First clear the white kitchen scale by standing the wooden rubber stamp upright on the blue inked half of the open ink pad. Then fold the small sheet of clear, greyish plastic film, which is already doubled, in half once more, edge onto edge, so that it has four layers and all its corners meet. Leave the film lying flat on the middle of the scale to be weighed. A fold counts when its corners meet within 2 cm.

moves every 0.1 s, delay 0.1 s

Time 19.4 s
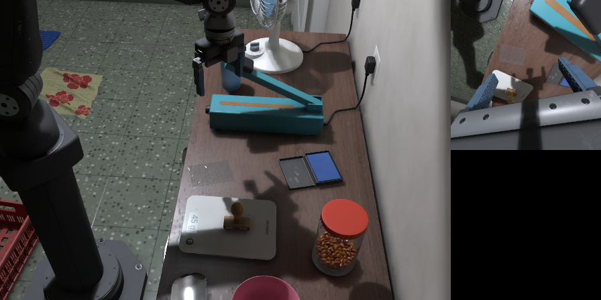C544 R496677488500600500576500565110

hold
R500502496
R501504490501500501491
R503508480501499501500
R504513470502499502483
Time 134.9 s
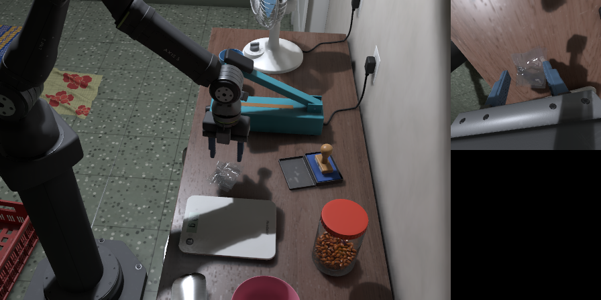C544 R501725472500600500598500480059

R508520504500504500500
R507518503500503500500
R503512501
R501509500
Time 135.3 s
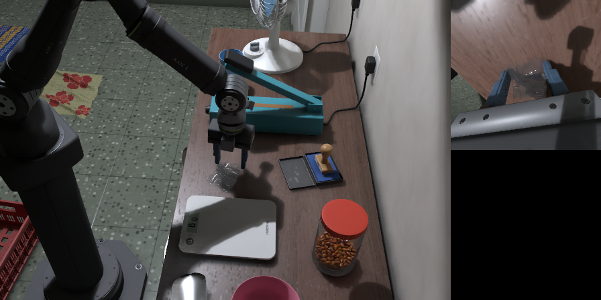C544 R503732474500600500597500475059

R500508500
R500505500
hold
R497503501500499500500
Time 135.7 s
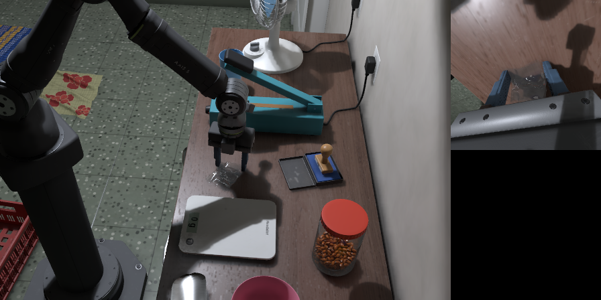C544 R503734474500600500597500475059

R494503501500498500500
R490503501500496500500
R487503501500494500500
R483503502500492500500
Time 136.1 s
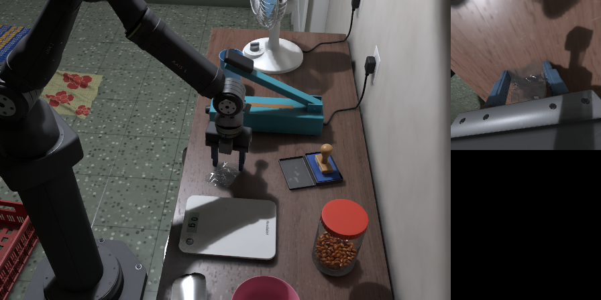C544 R501734474500600500598500479059

R481503502500491500500
R481503502500491500500
R480503502500491500500
R480503502500491500500
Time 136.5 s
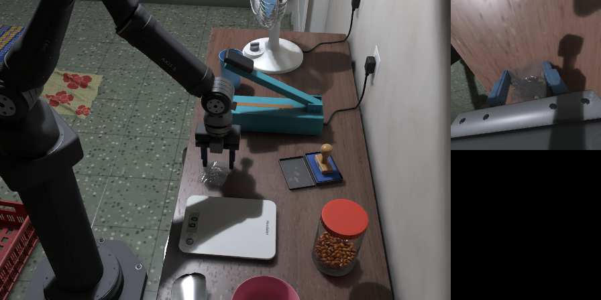C544 R494734475500600500600500491059

R480503502500491500500
R481503502500491500500
R481503502500491500500
R482503502500491500500
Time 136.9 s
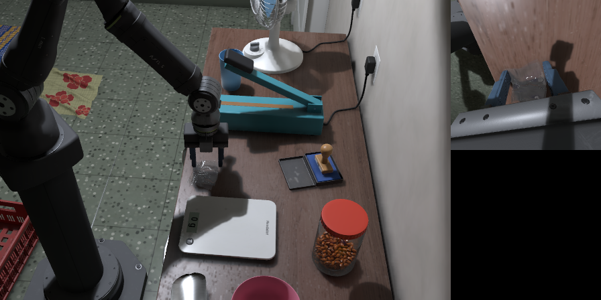C544 R487734475500600500600500504059

R484503502500492500500
R488503501500495500500
R491503501500497500500
R495503500500498500500
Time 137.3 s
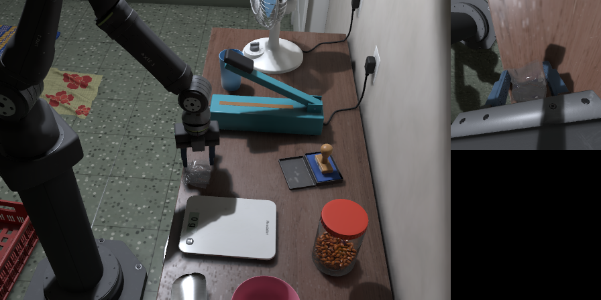C544 R481734476500600500599500513059

R498502500
R499498500
R499494500
R499489499
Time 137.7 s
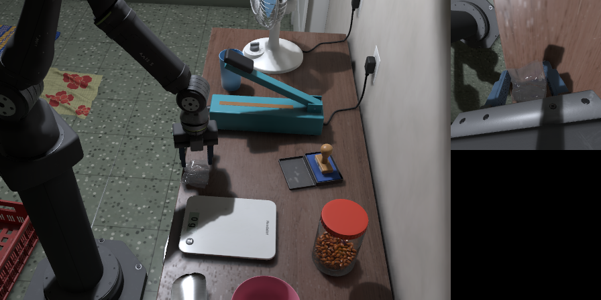C544 R480734476500600500599500514059

R499487497500501500500
R498484494500504500500
R496482491500505500500
R496483491500505500500
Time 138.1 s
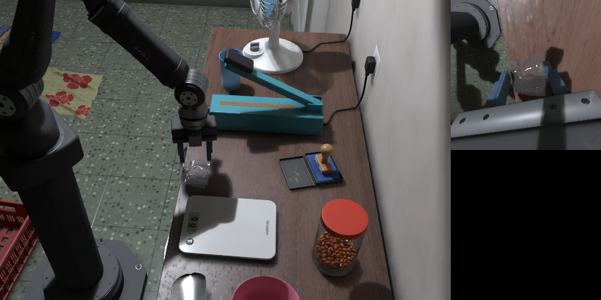C544 R480728474500600500599500511059

R497486493500504500500
R499492496
R499497499500501500500
R500500500
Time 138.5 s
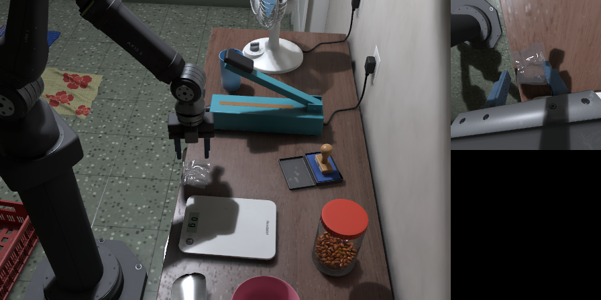C544 R479723472500600500600500507059

hold
hold
R500499500501502500500
R500498500502505499505
R500497499504509499500
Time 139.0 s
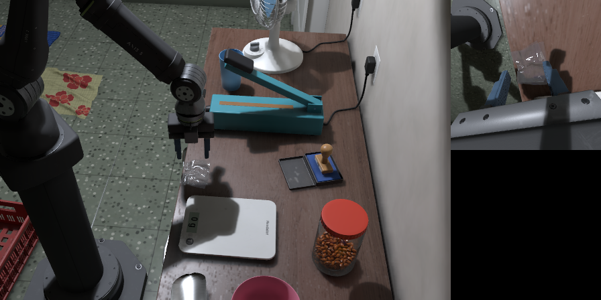C544 R479723472500600501600500504059

R500496499505511498509
R501495499506514498500
R500494499507516497505
R501494498508517497500
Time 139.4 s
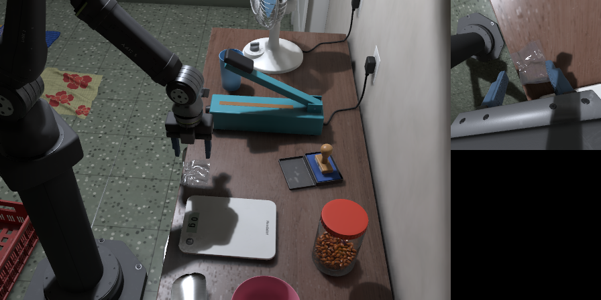C544 R479721471503600508599498487074

R500494498508517497504
R501495498507517497500
R501495498507517497504
R501495498507516497500
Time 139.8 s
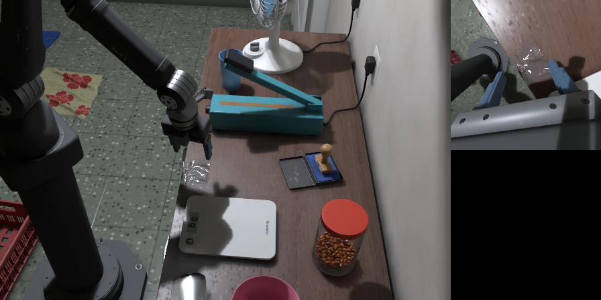C544 R479719471511598517593496463082

R501495498508517497504
R501495498508517497500
R501496498507517497504
R501496498507516496500
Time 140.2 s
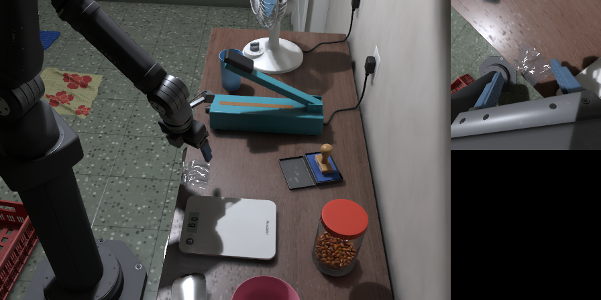C544 R480717470520595524581498441090

R502496499508515494504
R503496498508513491500
R503496498507512489504
R503496497507513488500
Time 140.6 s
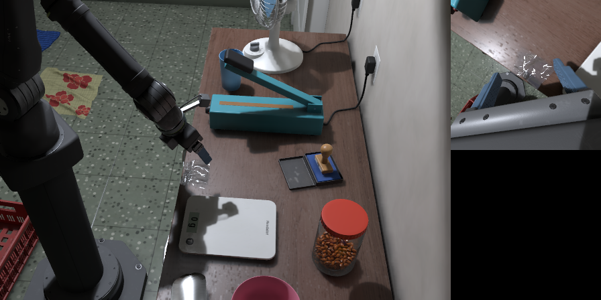C544 R480715469534590529567498426098

R503497498507512488503
R503498498508512488500
R503499498508512488503
R503500497507512488500
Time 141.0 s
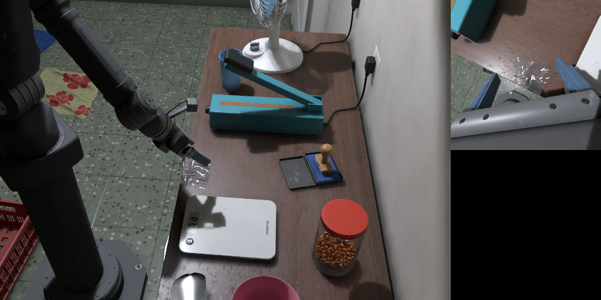C544 R482714468553579530553497415104

R503500497507513488504
R504501498507513488500
R504502498508512488500
R504503497506511486500
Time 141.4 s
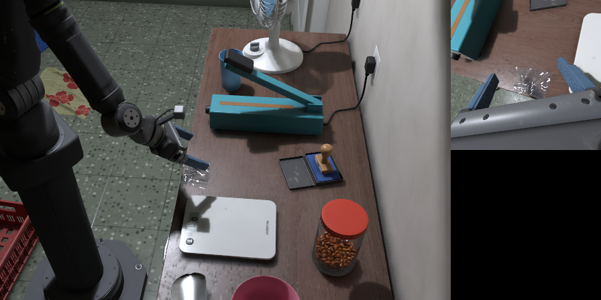C544 R483715467571566526536499407108

R504503497504510484500
R505504497503509484500
R505506497503508483500
R505507497503508483500
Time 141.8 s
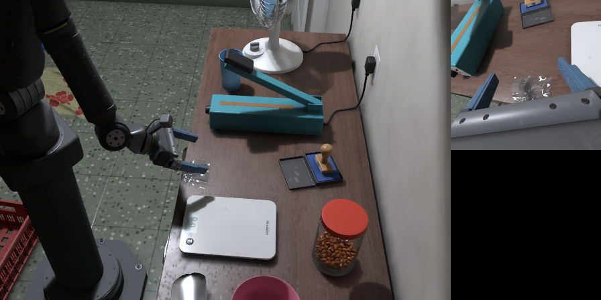C544 R485716466586547520523499403108

R504508498503509483500
R504508498502509483500
R503508498502508483500
R502506497502507485500
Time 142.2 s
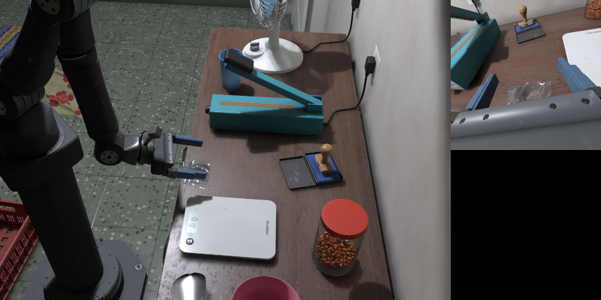C544 R486719465596525510511498401108

R502505498502507487500
R502507499501506489500
R502512500501505490500
R501511500500503492500
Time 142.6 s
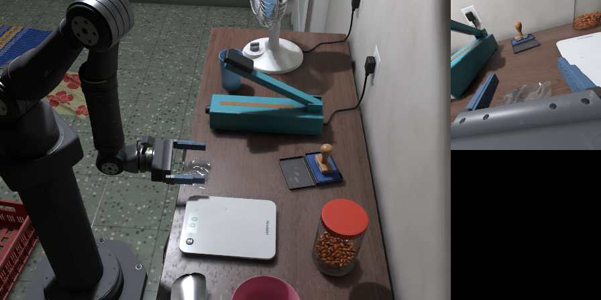C544 R487722464600508501501500400108

R500508500500502494500
R500504500500502496500
hold
hold
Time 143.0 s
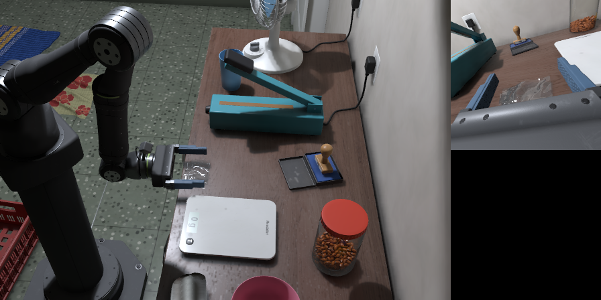C544 R487725465600500498498500400108

hold
R500504500
R499509500
R500513500
R500512500
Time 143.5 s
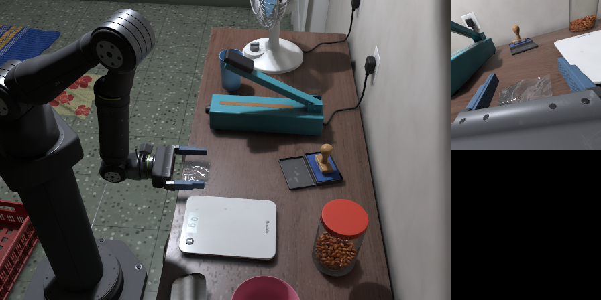C544 R487727465600500498498500400108

R500510500
R500508500
R500506500
R500505500
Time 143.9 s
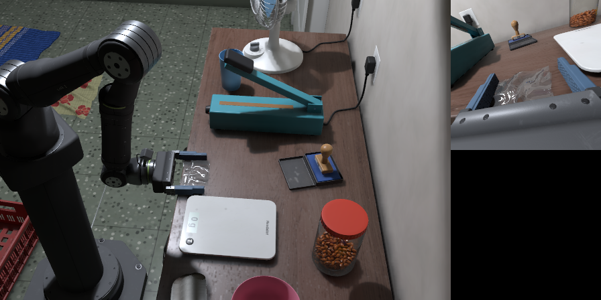C544 R487731465600500498498500400108

hold
R500503500500500501495
R500503501
R500503503500499500490
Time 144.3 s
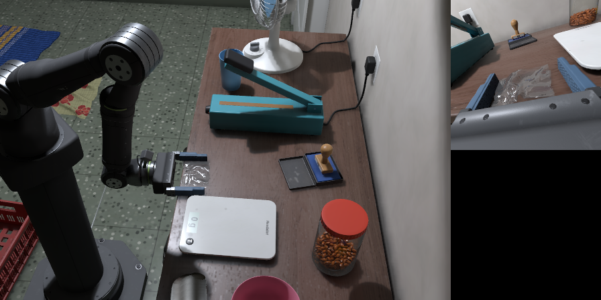C544 R487732465600500498498500400108

R500503504
R500503504500499500495
R500503505
R500503504500499500494
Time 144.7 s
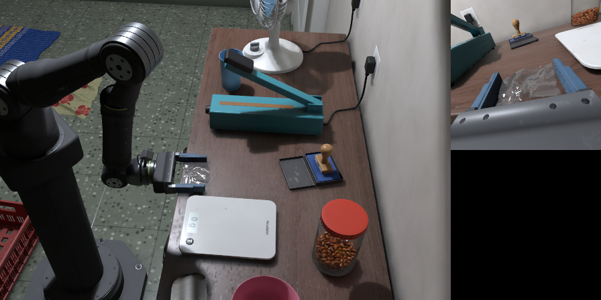C544 R487732465600500499499500400093

R500503504
R500503504500499500496
R501503505
R501503505500499500494
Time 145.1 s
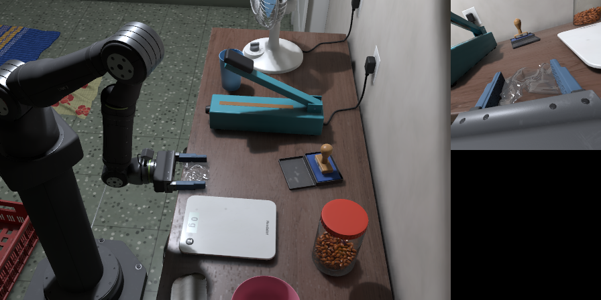C544 R487732467600500500500500400083

R500503505
R500503504500499500495
R500503505
R500503504500500501495
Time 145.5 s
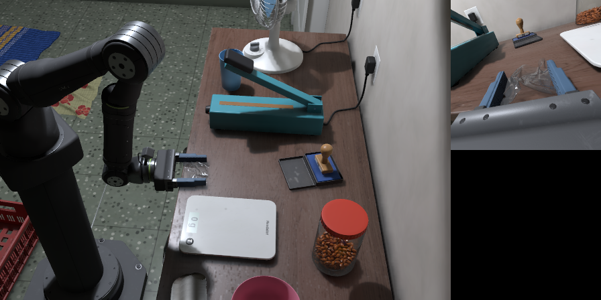C544 R487732468600500501501500400073

R500503505500499501500
R500503504
hold
hold
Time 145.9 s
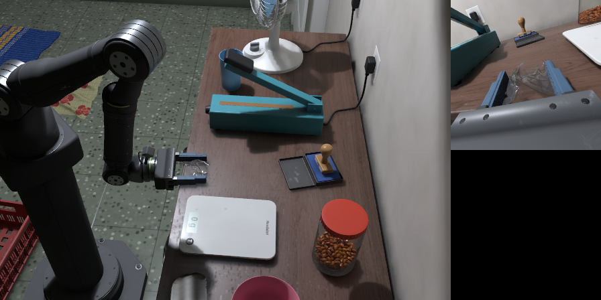C544 R487732469600500502502500400067

hold
R500502502500500500495
R500502504500500500490
R500502505500499500500
R500502504500499500494
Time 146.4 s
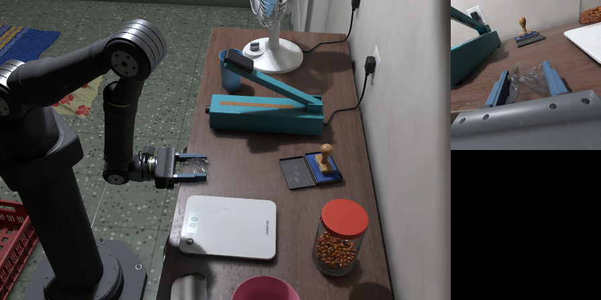C544 R487732470600500502502500400058

R500502504
R500502504500499500495
R500502504
R500502503500499501495
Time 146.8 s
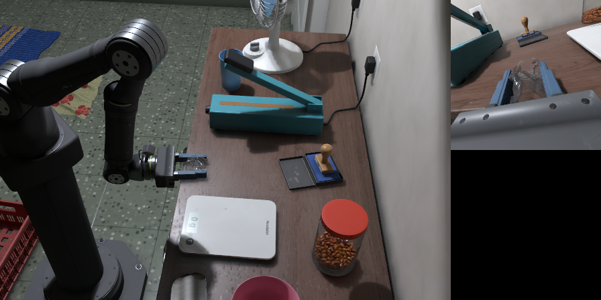C544 R487732472600500504504500400047

R501502504
R500502504500500500495
R500502504
R500502504499499500500
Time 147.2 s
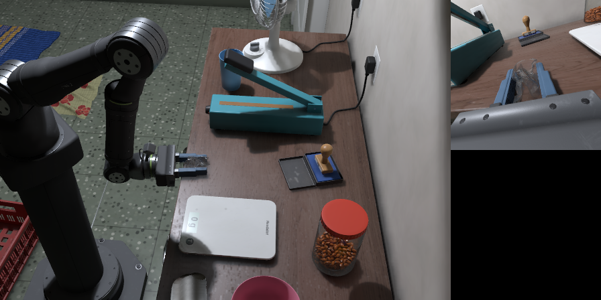C544 R487732473600500504504500400038

hold
hold
R500502501500500501500
hold
hold
